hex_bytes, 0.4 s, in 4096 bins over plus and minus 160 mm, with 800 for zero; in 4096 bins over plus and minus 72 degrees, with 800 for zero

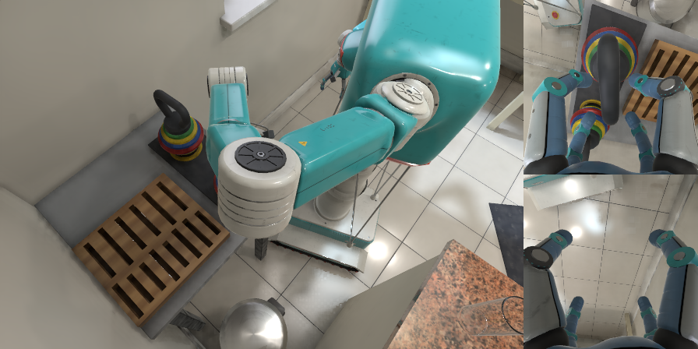R 334 1002 962, 0 100 0, -22 0 98, 109, tips 0 -61 123, 61 0 123, 0 62 124, -61 0 123. L -55 665 428, 0 100 0, 35 0 -94, 58, tips 0 36 123, 36 0 123, 0 -36 123, -35 0 123. Base. Camera 1670, 2 88 47, 100 -2 0

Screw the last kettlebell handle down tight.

8008008008008008002298008008008008008008008008008008008008047F97517FF8004908A4800800800800800800800800800800800800800800800
